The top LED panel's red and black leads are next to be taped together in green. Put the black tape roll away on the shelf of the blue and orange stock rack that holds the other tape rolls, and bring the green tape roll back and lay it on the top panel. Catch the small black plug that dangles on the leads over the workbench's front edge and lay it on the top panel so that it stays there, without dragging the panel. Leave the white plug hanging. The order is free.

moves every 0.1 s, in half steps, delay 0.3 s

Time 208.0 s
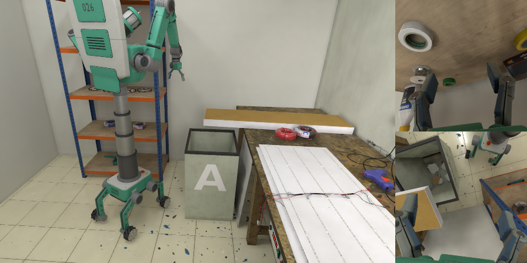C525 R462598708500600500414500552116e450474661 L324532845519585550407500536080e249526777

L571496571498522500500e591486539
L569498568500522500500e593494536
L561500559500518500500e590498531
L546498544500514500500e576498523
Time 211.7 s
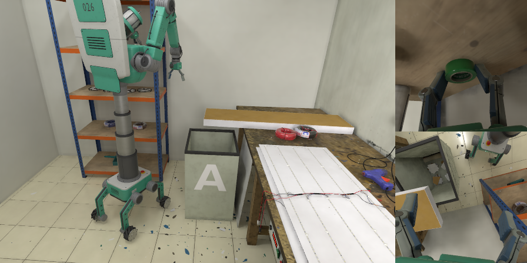C525 R462598708500600500414500552116e450473661 L356547880532586539422500562048e287523794

L498440431e476478484
L499468404e447486480
L496486391e437494480
L496492389498500500500e443498481
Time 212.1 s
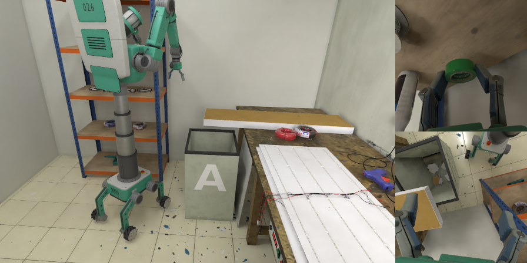C525 R462598708500600500414500552116e450473661 L356537876532586539422500562048e287519792

L498498388e449500482
L500498390e456500482
L500498390e462498481
L502496387e468498482
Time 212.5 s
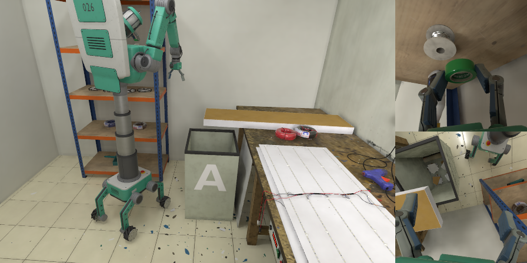C525 R461598708500600500414500552116e450473661 L355532855531586540421500562048e274517787

L502496387e474496483
L504496387e481492485
L508498388498494500500e489486486
L511498390498486500500e501476485
